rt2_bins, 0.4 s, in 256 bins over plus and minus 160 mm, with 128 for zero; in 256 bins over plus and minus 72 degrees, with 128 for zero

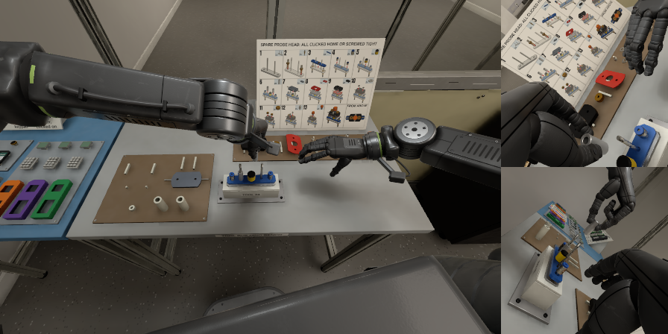R 389 -261 114, 16 39 -91, 36 83 42, 81, tips 13 -10 103, 18 89 104, 3 90 105, -11 90 102, -24 88 86. L 422 -101 181, 0 0 -100, -80 61 1, 2, tips 13 -28 104, 13 -49 105, 6 -36 54, -8 -34 49, -17 -32 46. Base. Head -13 53. Camera 125 -19 535, 58 -13 -80, -23 -97 0

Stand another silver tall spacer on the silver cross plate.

0 128 128 128 128 128 128 0 128 128 128 128 128 128 128 128 128 128 128 128 128 128 128 126 123 121 128 128 128 255 128 128 128 128 128 128 128 128 128 128 128 128 128 128 128 128 128 128 128 128
